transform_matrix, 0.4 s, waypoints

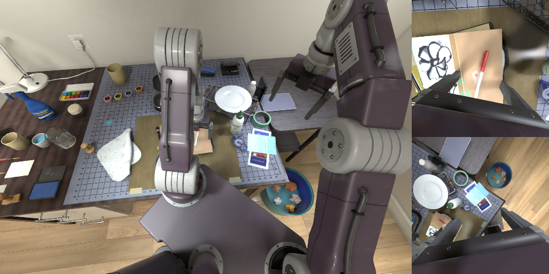R 436 54 329, 0 0 -100, 0 -100 0, 110. L 300 341 32, -1 0 -100, 48 -87 0, 110. Camera -6 44 727, 40 32 -86, 62 -78 0
right matrix: 1.000 0.001 -0.002 0.436 0.001 -1.000 -0.002 0.054 -0.002 0.002 -1.000 0.329; gripper: 0.110
left matrix: 0.875 0.484 -0.007 0.300 0.484 -0.875 -0.005 0.341 -0.008 0.001 -1.000 0.032; gripper: 0.110

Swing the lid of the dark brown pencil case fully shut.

right matrix: 1.000 0.000 0.000 0.436 0.000 -1.000 -0.001 0.054 0.000 0.001 -1.000 0.329
left matrix: 0.858 0.513 0.009 0.316 0.513 -0.858 0.013 0.360 0.014 -0.007 -1.000 0.073
